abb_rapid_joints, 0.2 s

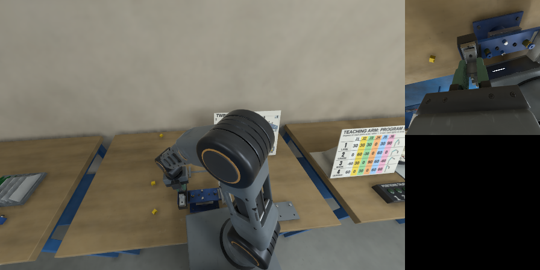R joints -42 15 129 -2 47 46, 295 204 157, -12 -13 -98, -5 -99 14, 19. Torso joints 585. Base. Head -10 46. Camera 19 153 763, 68 -12 -72, -17 -98 0
MoveAbsJ [-41.7,14.9,128.7,-1.5,46.5,46.1], vmax, fine, tool0;
g_MoveTo 19.0;
Set_torso [584.5];
Set_base [0.0,0.0,0.0];
Set_head [-10.0,46.0];

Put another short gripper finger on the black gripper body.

MoveAbsJ [-41.7,15.2,128.5,-1.6,46.1,46.1], vmax, fine, tool0;
g_MoveTo 0.0;
Set_head [-9.9,46.0];
